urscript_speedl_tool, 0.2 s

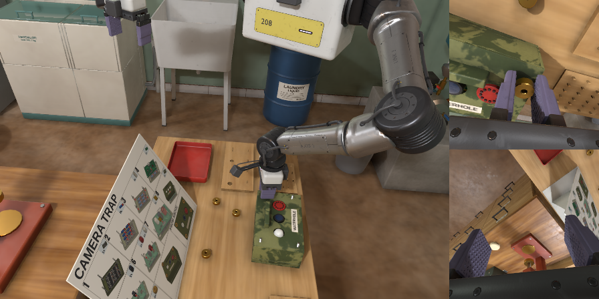R -233 330 872, 0 100 0, 84 0 -55, 94. L 153 710 694, 0 100 0, -5 0 100, 23. Base. Camera 803, 3 63 78, 100 -4 0

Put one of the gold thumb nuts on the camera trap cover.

speedl(in_tool([0.000, 0.000, 0.000, 0.00, 0.00, 0.00]), a=5) # right
rq_move(0) # right
speedl(in_tool([-0.005, -0.001, 0.001, 0.00, 0.01, 2.13]), a=5) # left
rq_move(156) # left
set_base([0.000, 0.000, 0.00])
